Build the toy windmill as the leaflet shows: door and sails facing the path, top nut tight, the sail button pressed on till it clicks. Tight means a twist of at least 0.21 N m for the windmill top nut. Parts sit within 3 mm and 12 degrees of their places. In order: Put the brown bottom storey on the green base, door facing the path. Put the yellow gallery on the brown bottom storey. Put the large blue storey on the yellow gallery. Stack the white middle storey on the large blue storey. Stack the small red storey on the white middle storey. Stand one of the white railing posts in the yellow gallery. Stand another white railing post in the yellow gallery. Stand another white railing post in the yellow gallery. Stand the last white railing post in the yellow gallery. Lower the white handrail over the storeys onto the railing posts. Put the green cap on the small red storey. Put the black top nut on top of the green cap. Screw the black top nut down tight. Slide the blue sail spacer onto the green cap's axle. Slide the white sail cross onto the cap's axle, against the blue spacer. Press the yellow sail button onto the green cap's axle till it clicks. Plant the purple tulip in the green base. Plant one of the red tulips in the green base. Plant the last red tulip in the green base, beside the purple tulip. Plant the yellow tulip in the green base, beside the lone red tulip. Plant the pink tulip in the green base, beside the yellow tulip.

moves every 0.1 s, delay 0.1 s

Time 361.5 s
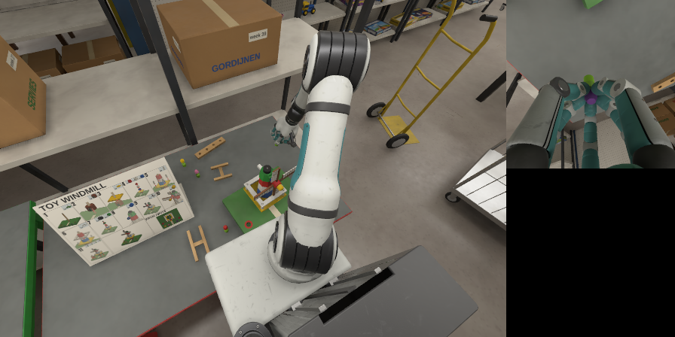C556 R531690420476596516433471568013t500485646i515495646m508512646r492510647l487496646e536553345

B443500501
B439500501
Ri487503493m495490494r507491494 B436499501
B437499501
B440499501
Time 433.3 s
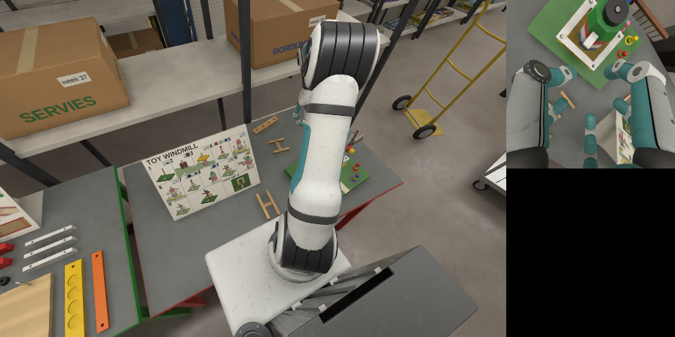C556 R560651410523594474409511460070t500457647i541486647m525535647r474535646l459487647e535547337

R491489497
R496495497
R499498498
hold
hold
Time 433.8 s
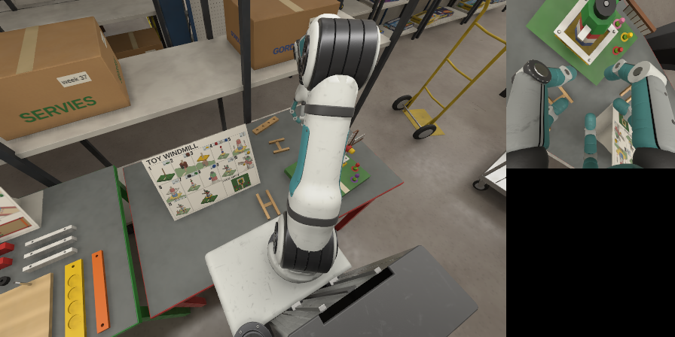C556 R557647410522594474409511460070t500457647i541486646m525535647r474535646l459487647e533545334

hold
hold
hold
hold
hold
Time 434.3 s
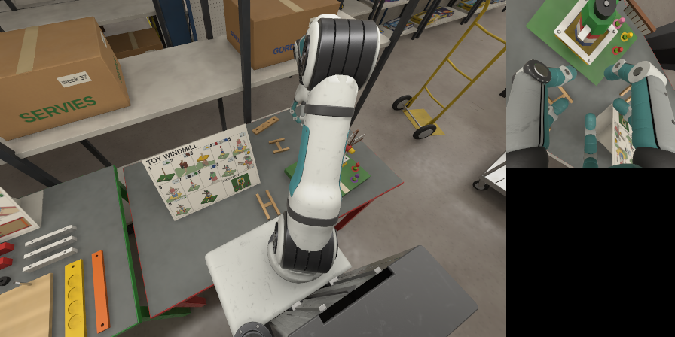C556 R557647410522594474409511460070t500457647i541486646m525535647r474535646l459487647e533545334

done
